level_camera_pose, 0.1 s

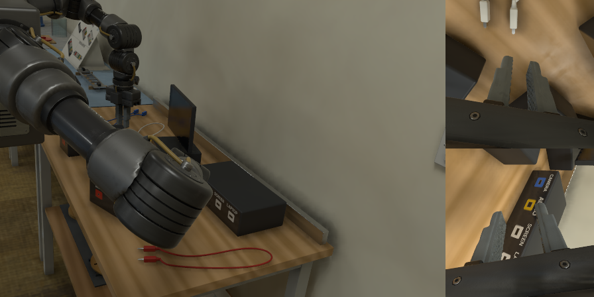R -43 517 973, 3 57 82, -10 -82 57, 36. L -275 527 1412, 2 100 -1, 87 -2 -49, 18. Base. Camera 635, 4 38 92, 99 -12 0
R489629493503557582490418557036 L431632603502600499587498451018 B500500500

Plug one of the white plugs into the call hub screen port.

L429634605500600500593500464018
